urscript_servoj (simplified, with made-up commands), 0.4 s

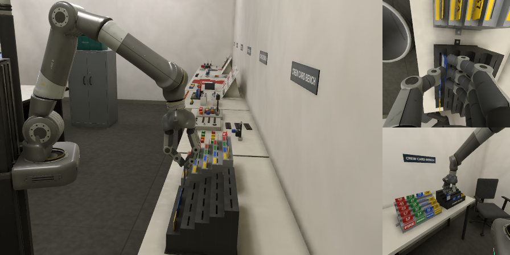R joints 5 11 -23 111 -7 57 -28, 521 -217 164, 16 -5 -99, 93 -33 17, 0, tips 0 -12 175, 30 9 178, 0 9 178, -30 8 177. Torso joints 655. Base. Camera 248 -1273 567, 26 93 -26, 97 -26 2
servoj([0.0817, 0.1961, -0.4093, 1.9450, -0.1273, 0.9949, -0.4854])
rq_move(255)
set_thumb([0.000, -0.012, 0.175])
set_index([0.030, 0.009, 0.178])
set_middle([0.000, 0.009, 0.178])
set_ring([-0.030, 0.008, 0.177])
set_torso([0.655])
set_base([0.000, 0.000, 0.0000])

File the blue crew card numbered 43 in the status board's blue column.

servoj([-0.0279, 0.2157, -0.3640, 1.8146, -0.2133, 1.1247, -0.3343])
set_thumb([0.000, -0.002, 0.171])
set_index([0.030, 0.004, 0.176])
set_middle([0.000, 0.005, 0.175])
set_ring([-0.030, 0.004, 0.175])
set_base([0.000, 0.000, 0.0002])
